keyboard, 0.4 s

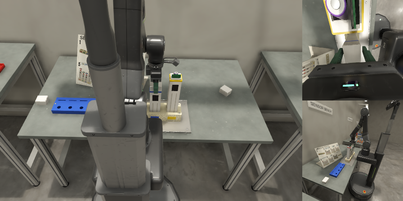R 35 702 778, 3 100 -1, -1 -1 -100, 60. Base. Camera 926, 1 72 70, 100 -2 0

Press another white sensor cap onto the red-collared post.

> a2 r23
